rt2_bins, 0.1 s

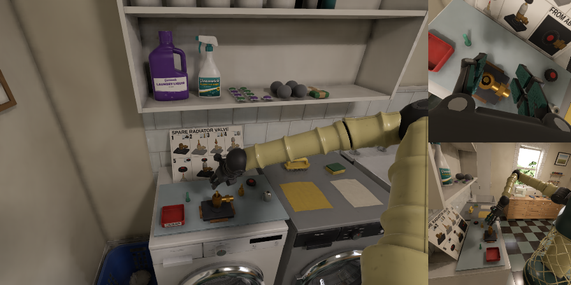R 710 -436 178, 57 -7 -82, -10 -99 1, 57. Camera 127 -49 760, 75 -46 -48, -52 -85 0

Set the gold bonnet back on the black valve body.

0 129 121 127 129 134 146 125
